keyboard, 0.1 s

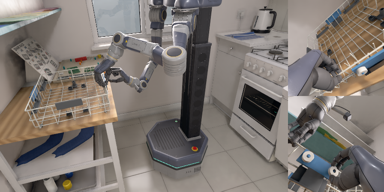R -242 419 978, -95 0 -31, 0 -100 0, 19, tips 14 30 124, 24 64 125, 6 64 125, -10 43 56, -22 42 51. L -231 392 838, 0 100 0, 95 0 30, 0, tips 16 -40 123, 22 -54 126, 4 -54 126, -12 -55 122, -27 -49 109. Base. Camera 1328, -3 50 87, 100 6 0

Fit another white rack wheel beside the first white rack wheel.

R> a2 s1 x15
